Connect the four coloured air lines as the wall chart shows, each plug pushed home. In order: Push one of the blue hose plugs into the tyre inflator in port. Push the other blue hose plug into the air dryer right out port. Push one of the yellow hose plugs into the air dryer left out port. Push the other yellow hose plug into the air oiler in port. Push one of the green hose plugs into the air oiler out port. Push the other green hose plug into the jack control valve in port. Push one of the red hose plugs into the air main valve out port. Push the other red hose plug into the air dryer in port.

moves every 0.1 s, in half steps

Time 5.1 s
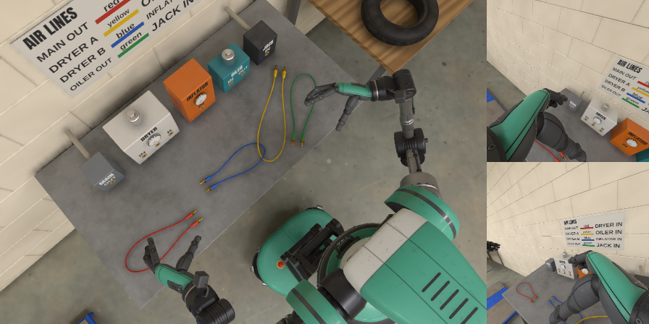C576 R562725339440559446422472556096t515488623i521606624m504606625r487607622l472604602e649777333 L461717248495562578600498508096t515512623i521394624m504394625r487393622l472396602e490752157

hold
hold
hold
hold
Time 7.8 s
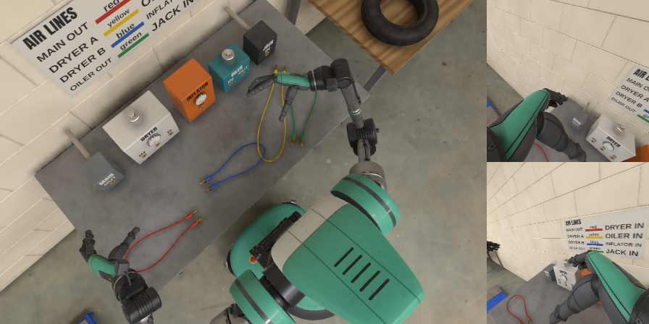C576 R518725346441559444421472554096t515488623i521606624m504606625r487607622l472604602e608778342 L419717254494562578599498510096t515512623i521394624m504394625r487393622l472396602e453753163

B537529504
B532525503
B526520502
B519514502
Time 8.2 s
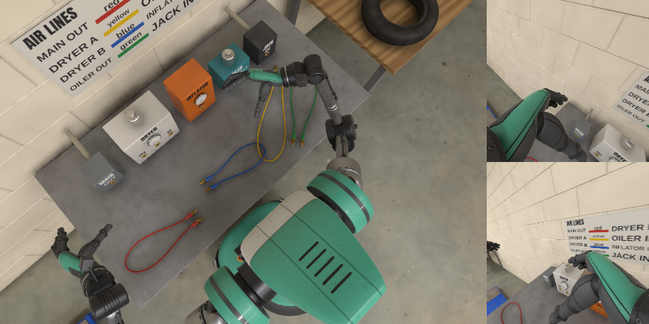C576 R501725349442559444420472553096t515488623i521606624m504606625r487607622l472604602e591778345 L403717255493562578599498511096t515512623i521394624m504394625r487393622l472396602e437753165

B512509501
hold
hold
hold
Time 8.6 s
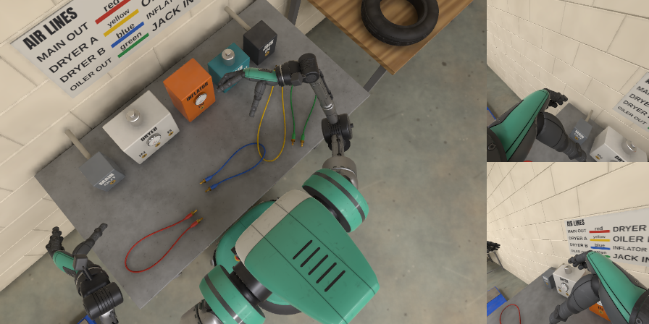C576 R500725349442559444420472553096t515488623i521606624m504606625r487607622l472604602e587778346 L401717255493562578599498511096t515512623i521394624m504394625r487393622l472396602e433753166

hold
hold
hold
Rm500497500
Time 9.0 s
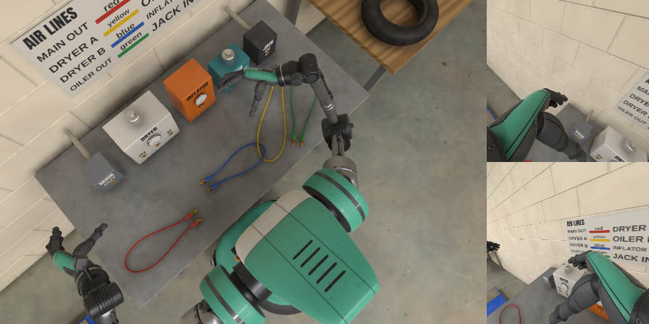C576 R499725349442559444420472553096t515488623i521606624m504606625r487607622l472604602e587778346 L401717255493562578599498511096t515512623i521394624m504394625r487393622l472396602e433753166

Ri498500500m500480498r500487501l500497502
Ri496500500m501453483r500460494l502476507
Ri495500500m502444459r502439468l506444494
Rm502460454r503449451l507439465
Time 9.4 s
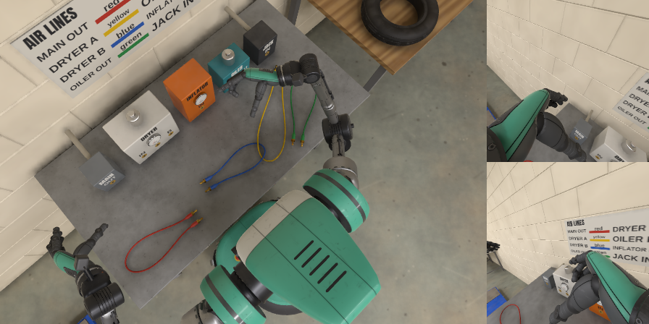C576 R500725349442559444420472553075t515488623i517605624m505551597r488552604l476561605e587778346 L401717255493562578599498511096t515512623i521394624m504394625r487393622l472396602e433753166

Ri498500500m501484467r502475453l504462454
Rr501495474l501490464
Rm500500496l500501488
Rt500501500i500499500r500500497l501501495
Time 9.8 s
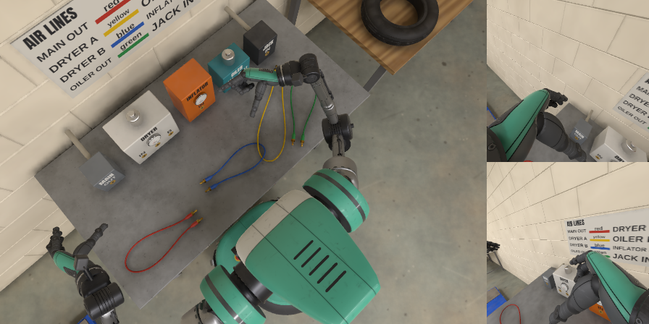C576 R500725349442559444420472553072t515488623i516605624m506544575r490540567l478539562e587778346 L401717255493562578599498511096t515512623i521394624m504394625r487393622l472396602e433753166

R492510500498502496500t500506501i500493501
R477528501495506490500t500512501i500489501
R460550502495510485500t500514501i499486498
R448568501492514479500t500513495i500486491
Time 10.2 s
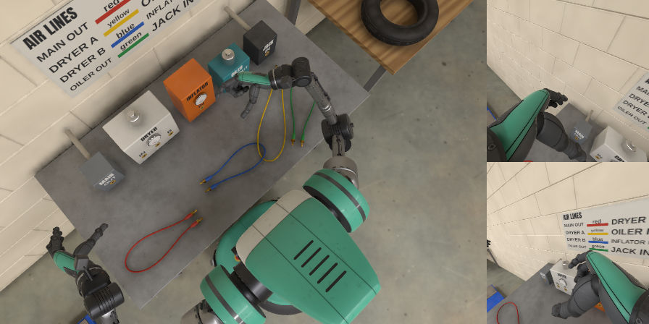C576 R494732349444562445421480558051t515501624i515590624m506544575r490540566l479539560e587778346 L401717255493562578599498511096t515512623i521394624m504394625r487393622l472396602e433753166

R442584498493518475500t500512489i500486484
R442596496495520473500t500512483i501489485
R444602490496520475500t500509486i501490491
R448606485497520476500t501511492i501490497
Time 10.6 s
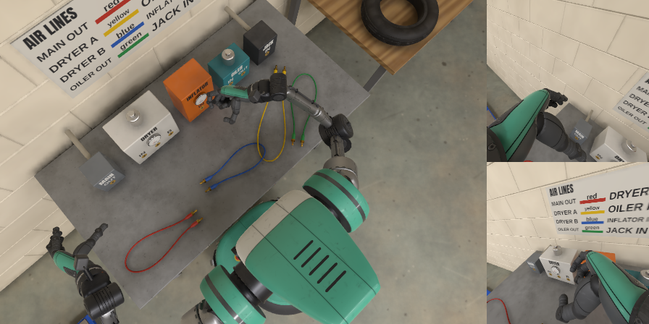C576 R482753348449569449428497569029t516516608i516575607m506544575r490540566l479539560e586779345 L401717255493562578599498511096t515512623i521394624m504394625r487393622l472396602e433753166

R455608481499520477500t501511497i501495500
R461610475502520477500i500495500
R466610469505518480500t500502500i500496500
R471610463505516483500t500499500
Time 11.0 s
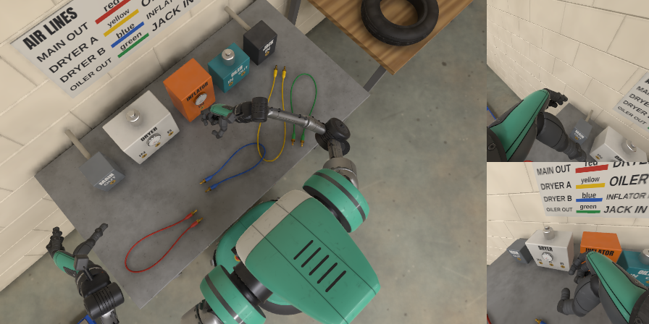C576 R474776344454578457438507578017t517524606i517568608m506544575r490540566l479539560e584784342 L401717255493562578599498511096t515512623i521394624m504394625r487393622l472396602e433753166

R479608454506516484500t500499500i500498500
R486602447509514487500t501503500
R494596435511512491500t500501500i500499500
R501592425511508494500t500504499i501494498m500500498r500501499l500500498
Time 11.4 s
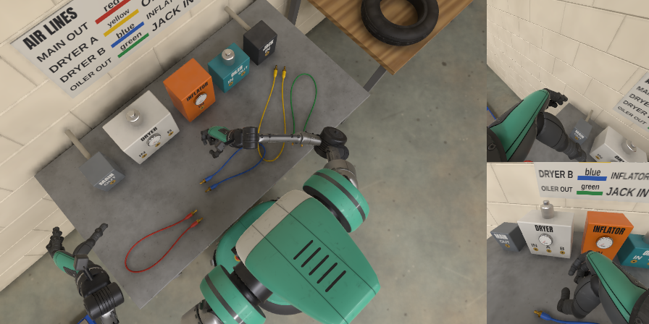C576 R472798332458584466446507584015t517525606i517567608m506544574r490540566l479539560e584791337 L401717255493562578599498511096t515512623i521394624m504394625r487393622l472396602e433753166

R508588423508504497500t500502500i500499500m500500499r500501500l500500499
R515584424508502500500t500504499i500497499r500500499
R518582430506500503500t500500501i499503501m500500501r500500501l500500501
R518578438504498504500i500502501
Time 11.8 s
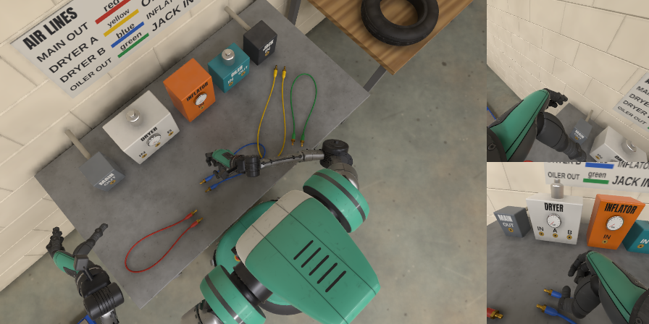C576 R475816317457586471447502585011t517528606i518565607m506543574r490540566l478539559e588799328 L401717255493562578599498511096t515512623i521394624m504394625r487393622l472396602e433753166

R519566447
R518550451500496503500
R515534460500496503500
R514524470500498503500e518500489
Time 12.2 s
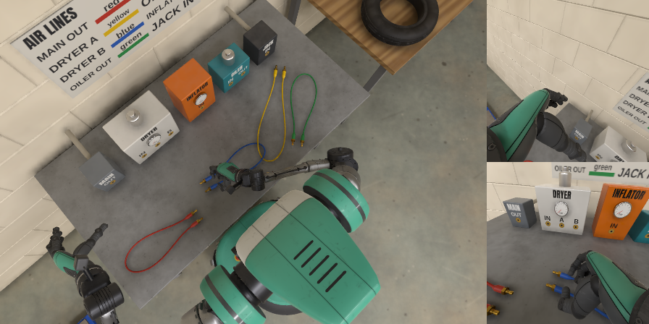C576 R478826308456585471445500583013t517527607i518566608m506543574r490540566l478539560e595802322 L401717255493562578599498511096t515512623i521394624m504394625r487393622l472396602e433753166

R509514481
hold
hold
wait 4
R502510507
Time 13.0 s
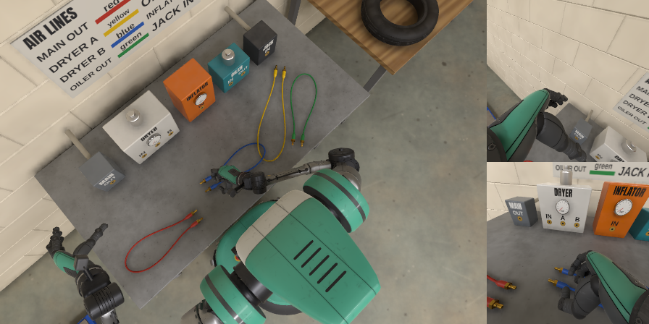C576 R479827306456585471445500583013t517527607i518566608m506543574r490540566l478539560e596801321 L401717255493562578599498511096t515512623i521394624m504394625r487393622l472396602e433753166

R503524511
R496538504
R484542494500502500500
R481538488
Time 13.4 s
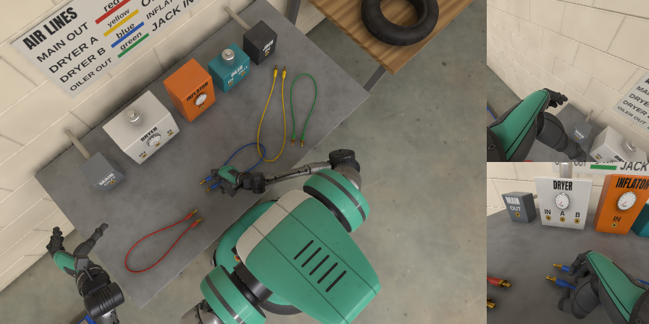C576 R478834307456585471445500583013t517527607i518566608m506543574r490540566l478539560e596803320 L401717255493562578599498511096t515512623i521394624m504394625r487393622l472396602e433753166

R483528489
R490520491
R495514490
R498510493
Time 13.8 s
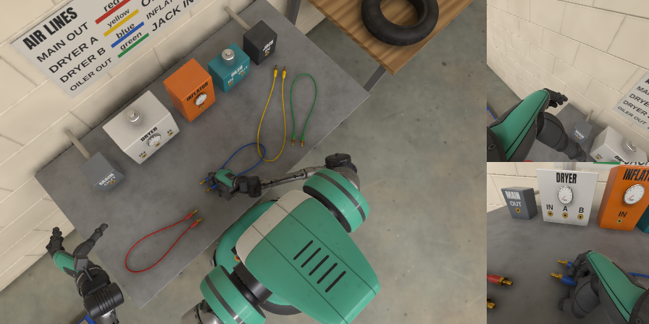C576 R475839305456585471445500584013t517527607i518566608m506543574r490540566l478539560e594805317 L401717255493562578599498511096t515512623i521394624m504394625r487393622l472396602e433753166

R497506494
R494504500
R493504507
R493506507
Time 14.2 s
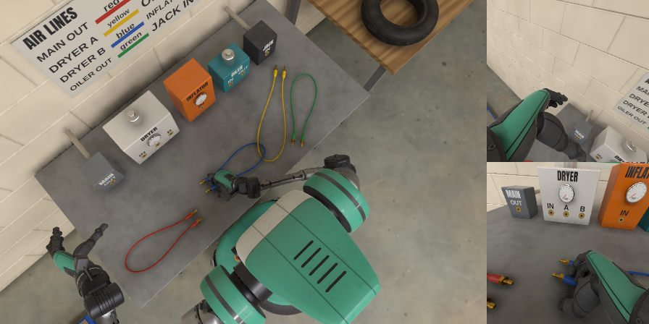C576 R474840305456585471445500584013t517527607i518567608m506543574r490540566l478539560e593805316 L401717255493562578599498511096t515512623i521394624m504394625r487393622l472396602e433753166

R496510504
hold
hold
R500502497m500500501
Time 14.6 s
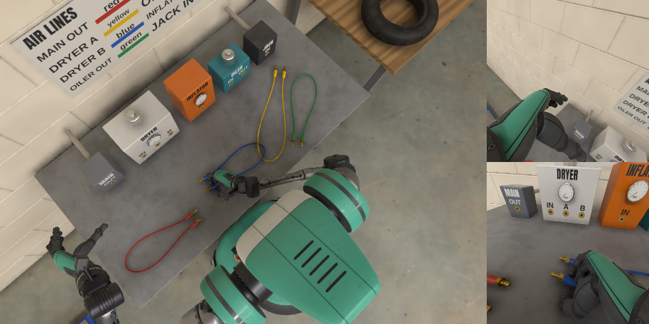C576 R474841305456585471445500584013t517527607i518567608m506543573r490540566l478539560e593806316 L401717255493562578599498511096t515512623i521394624m504394625r487393622l472396602e433753166

hold
hold
R500504500m500500502
R499506499
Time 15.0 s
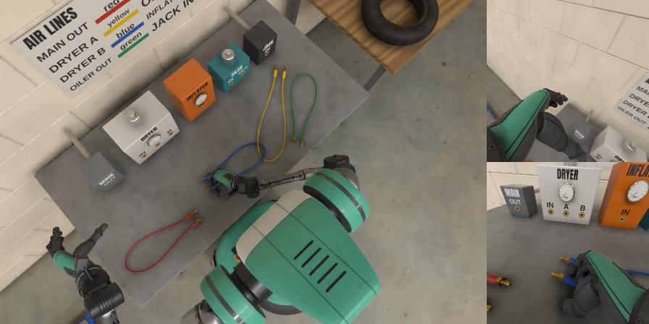C576 R474841305456585471445500584013t517527607i518567608m506543573r490540566l478539560e593806316 L401717255493562578599498511096t515512623i521394624m504394625r487393622l472396602e433753166

R499506499
hold
hold
R499502501t500505500i500495500m500500501
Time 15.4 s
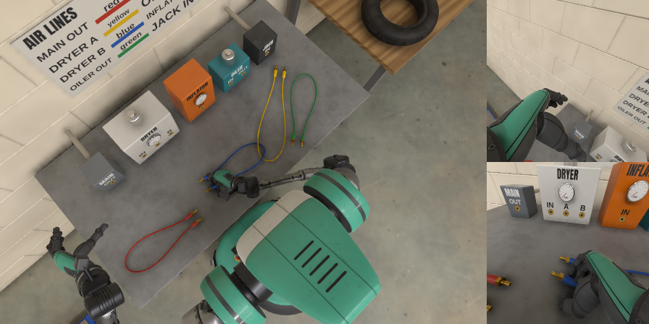C576 R474842305456585471445500584013t517527607i518567608m506543573r490540566l478539560e593806316 L402717255493562578599498511096t515512623i521394624m504394625r487393622l472396602e433753166

R497498503
Ri500495500
Ri501495500
Rt501501500i501495500
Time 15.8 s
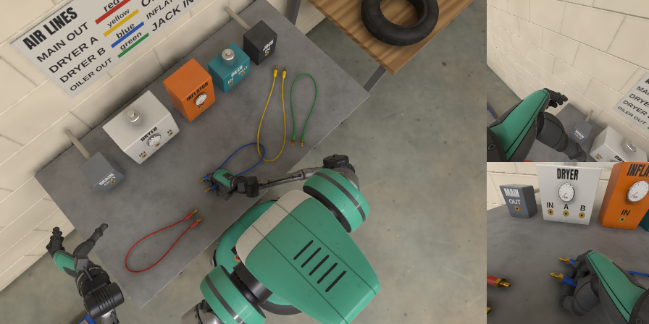C576 R473841306456585471445500584005t517532607i518561608m506543574r490540566l478539560e592806316 L401717255493562578599498511096t515512623i521394624m504394625r487393622l472396602e433753166

Rt501502500i501494500
Rt501503498i501495497
Rt501514493i502486492m500500498r500500497l501500498
Rt503522486i505479485m500500497
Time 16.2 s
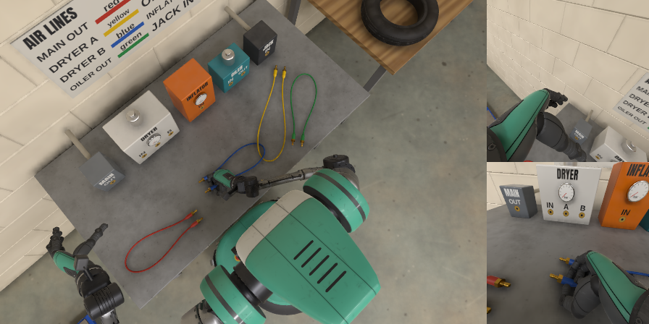C576 R473841306456585471445500584003t518533606i521557608m506543574r490540566l478539559e592806316 L401717255493562578599498511096t515512623i521394624m504394625r487393622l472396602e433753166

Rt503524485i503478484m500500497r500500497l501501497
Rt504524485i500479485m500500497r500500497l501500497
Ri504478484m500500497r500500497
Rm500500497r500500497l500500498
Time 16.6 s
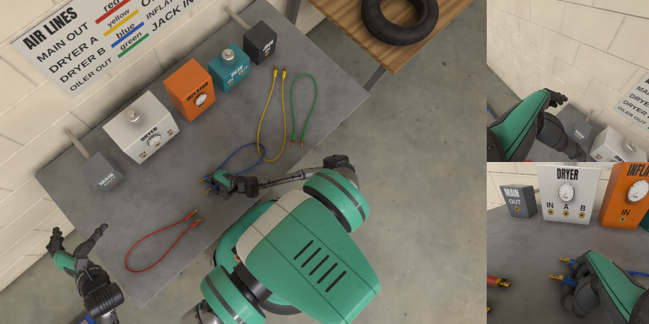C576 R473841306456585471445500584001t516534606i519557608m506543570r490540562l479539556e592806316 L401717255493562578599498511096t515512623i521394624m504394625r487393622l472396602e433753166

Ri505478484m500500497r500500497l500500498
R500496500
R500480503m500500497r500501497l500501498
R500458506e496492516
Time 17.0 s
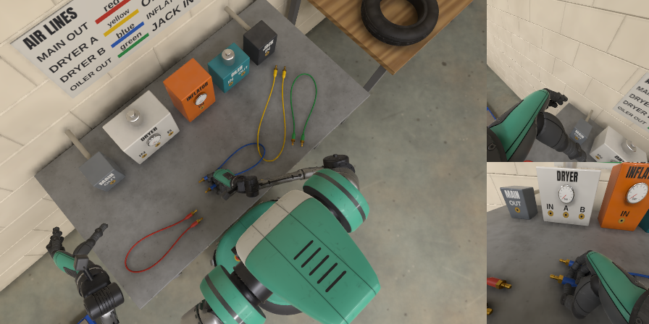C576 R473839306456585471445500584001t516534606i519557608m506543566r490541558l479540553e592806316 L401717255493562578599498511096t515512623i521394624m504394625r487393622l472396602e433753166

R502434515499508499500e490492520
R503418530497518497500m500501498r500501499l500501498e481494518
R505416554491534495500e469502510
R508426575488548492500e456508503
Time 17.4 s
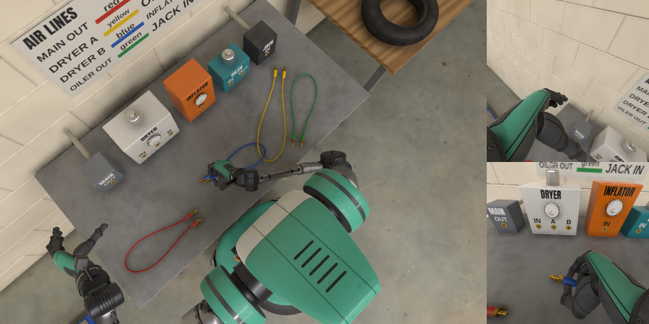C576 R474823314453585475461505592001t516534606i519557608m506544563r490542557l478541551e589805320 L401717255493562578599498511096t515512623i521394624m504394625r487393622l472396602e433753166

R509448592485558492500m500501499r499501499e452510499
R509468603485564492500e450508498
R508484610484564494500e453506498
R509494611483564495500e452504499
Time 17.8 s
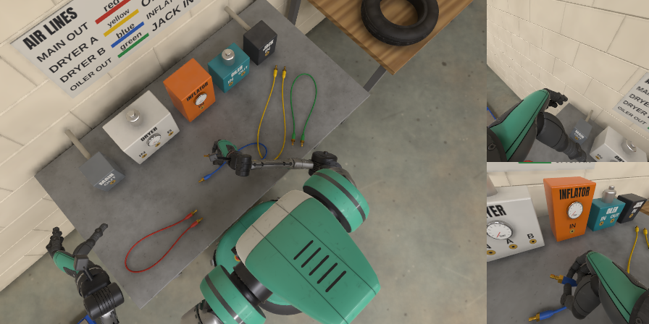C576 R476817335449585487503517599002t516534606i519557608m506545563r490542556l478541551e579806320 L401717255493562578599498511096t515512623i521394624m504394625r487393622l472396602e433753166

R509498611483564498500e452502499
R508502610483564501500e448498501
R502508610483564504500e446496503
R499516608483564504500e442492504
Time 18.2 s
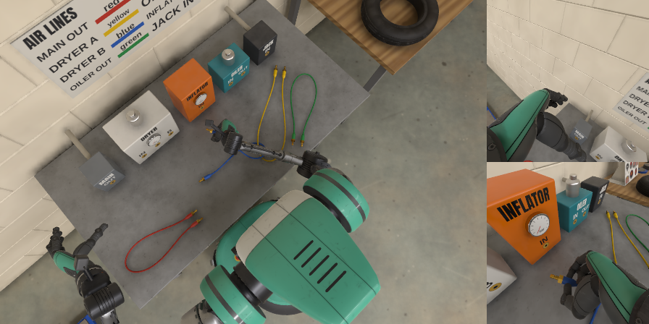C576 R477818358445583501545529584002t516534606i519557608m506545563r490542556l478541551e569806320 L401717255493562578599498511096t515512623i521394624m504394625r487393622l472396602e433753166

R493530599486558503500e443490503
R484542589490548505500e449488502
R478550566493532505500
R475552545497518503500
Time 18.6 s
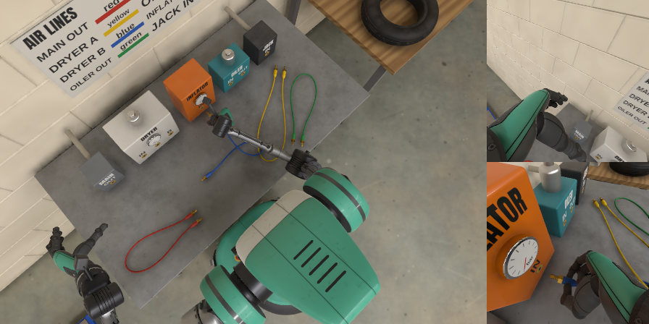C576 R473826375444582511567537565002t516534606i519557608m506545563r490542556l478541551e559804320 L401717255493562578599498511096t515512623i521394624m504394625r487393622l472396602e433753166

R479544526
R484532518501502501500
R492516509
hold
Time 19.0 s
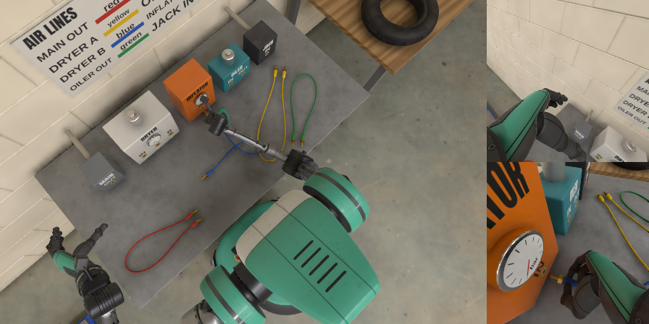C576 R471832378444582512568537564002t516534606i519557608m506545563r490542556l478541551e555803320 L401717255493562578599498511096t515512623i521394624m504394625r487393622l472396602e433753166

hold
hold
R500500500
hold
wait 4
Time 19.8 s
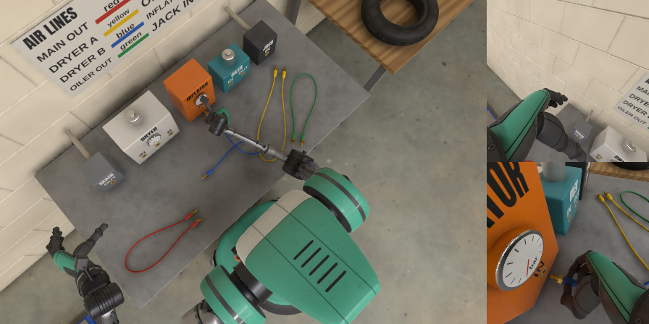C576 R471832378444582512568537564002t516534606i519557608m506545563r490542556l478541551e555803320 L401717255493562578599498511096t515512623i521394624m504394625r487393622l472396602e433753166

hold
hold
hold
hold
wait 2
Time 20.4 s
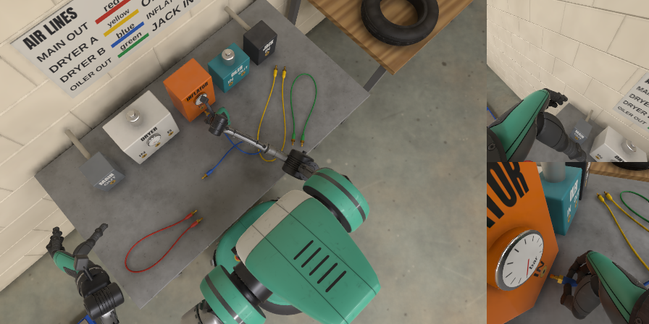C576 R471832378444582512567537564002t516534606i519557608m506545563r490542556l478541551e555803320 L401717255493562578599498511096t515512623i521394624m504394625r487393622l472396602e433753166

hold
R496500504497506497500e489492509
R492502506496512496500e478484515
R488500510494514495500e471478517
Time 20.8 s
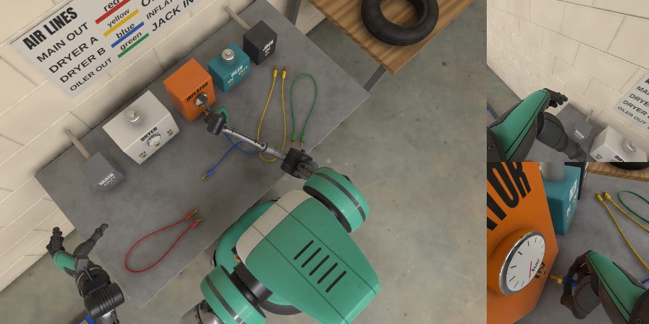C576 R470832379446583513571537560002t516534606i519557608m506545563r490542556l478541551e553802321 L401717255493562578599498511096t515512623i521394624m504394625r487393622l472396602e433753166

R486500512496512496500e472478515
R488498513497508497500e480480517
R491498510e489484515
R492496509e495486514
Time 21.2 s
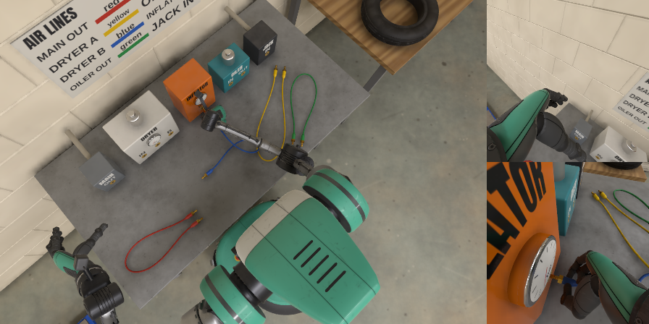C576 R468833381448584514575536555002t516534606i519557608m506545563r490542556l478541551e549798324 L401717255493562578599498511096t515512623i521394624m504394625r487393622l472396602e433753166

R495496509e498488514
R495496509501500501500e498490509
R493494510e496494504
Re496496502
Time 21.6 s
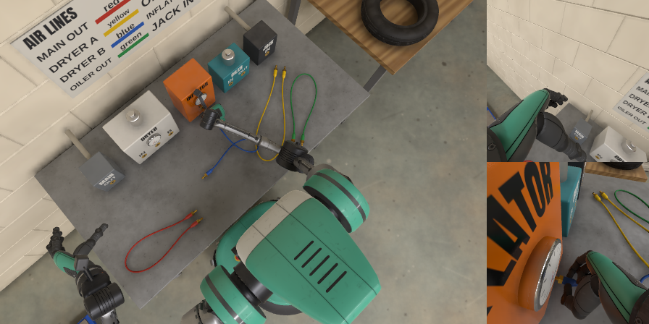C576 R467832383448584515575537555002t515534606i518557608m506545563r490542556l478541551e549796326 L402717255493562578599498511096t515512623i521394624m504394625r487393622l472396602e433753166

R495498506501500501500
hold
R497498503
hold
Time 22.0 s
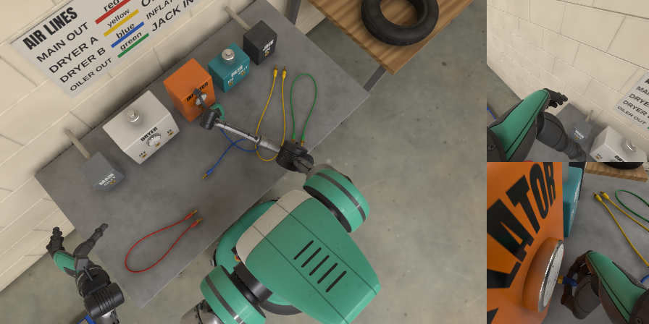C576 R466832383448584515575537555002t515534606i518557608m506545563r490542556l478541551e549796326 L401717255493562578599498511096t515512623i521394624m504394625r487393622l472396602e433753166

hold
R493496507507504504500
R488496510513506509500t505524484i505477483r500501499
R484496512513506509500
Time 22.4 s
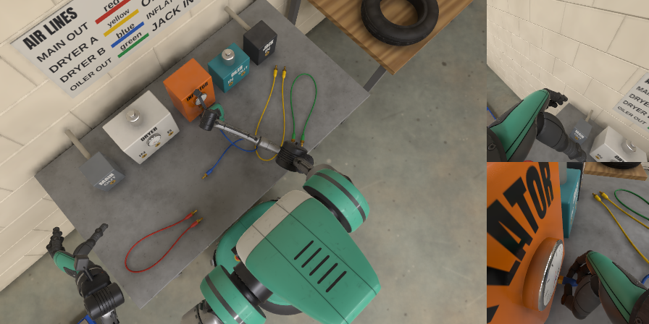C576 R466832384446582520575536555002t515535606i518557608m506545563r490542556l478541551e549796326 L402717255493562578599498511096t515512623i521394624m504394625r487393622l472396602e433753166

R480496517509504508500
R477496519
R477496522
R478496521
